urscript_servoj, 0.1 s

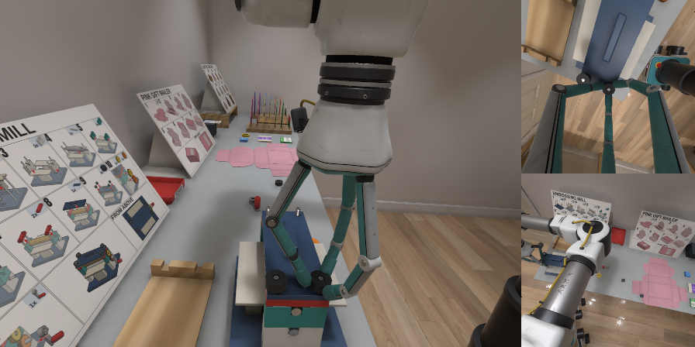R joints 77 35 -93 97 -103 80 91, 473 -67 136, 0 0 -100, -89 46 0, 18, tips 0 -15 198, 16 7 199, -12 8 199. Torso joints 466. Base. Camera 633 127 364, -34 -86 -38, -93 35 5
servoj([1.3369, 0.6062, -1.6312, 1.6949, -1.7948, 1.3988, 1.5931])
rq_move(228)
set_thumb([0.000, -0.015, 0.198])
set_index([0.016, 0.007, 0.199])
set_middle([-0.012, 0.008, 0.199])
set_torso([0.466])
set_base([0.000, 0.000, 0.0000])

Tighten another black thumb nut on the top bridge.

servoj([1.3008, 0.6122, -1.5833, 1.7017, -1.8219, 1.4290, 2.1988])
rq_move(250)
set_thumb([0.000, 0.007, 0.190])
set_index([-0.015, -0.006, 0.185])
set_middle([0.016, -0.008, 0.186])
set_base([0.000, 0.000, -0.0002])
